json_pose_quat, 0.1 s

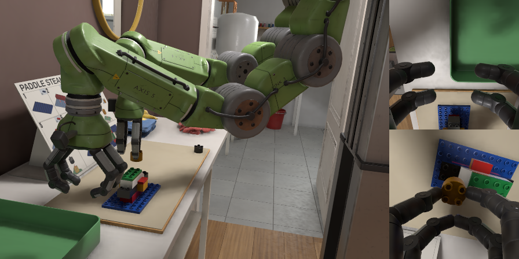R 493 139 121, 0 -1 -100, -26 96 -1, 25, tips 19 -20 146, 18 20 146, -18 5 141, -18 -5 140. L 469 416 133, 0 0 -100, 100 -2 0, 42, tips 18 29 131, 18 -29 130, -18 -29 131, -18 29 130. Base. Camera 166 985 433, 18 -95 -26, -98 -20 6
{"right": {"position": [0.493, 0.139, 0.121], "rotation": [0.001, 0.132, -0.991, 0.005], "gripper": 0.025, "thumb": [0.019, -0.020, 0.146], "index": [0.018, 0.020, 0.146], "middle": [-0.018, 0.005, 0.141], "ring": [-0.018, -0.005, 0.140]}, "left": {"position": [0.469, 0.416, 0.133], "rotation": [0.001, -0.715, -0.699, 0.001], "gripper": 0.042, "thumb": [0.018, 0.029, 0.131], "index": [0.018, -0.029, 0.130], "middle": [-0.018, -0.029, 0.131], "ring": [-0.018, 0.029, 0.130]}, "base": [0.000, 0.000, 0.000]}

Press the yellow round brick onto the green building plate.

{"right": {"position": [0.490, 0.180, 0.117], "rotation": [0.000, 0.115, -0.993, 0.000], "gripper": 0.010, "thumb": [0.019, 0.008, 0.132], "index": [0.018, -0.019, 0.125], "middle": [-0.018, -0.016, 0.127], "ring": [-0.018, 0.016, 0.128]}, "left": {"position": [0.470, 0.416, 0.133], "gripper": 0.041, "index": [0.018, -0.028, 0.130], "middle": [-0.018, -0.029, 0.130]}}
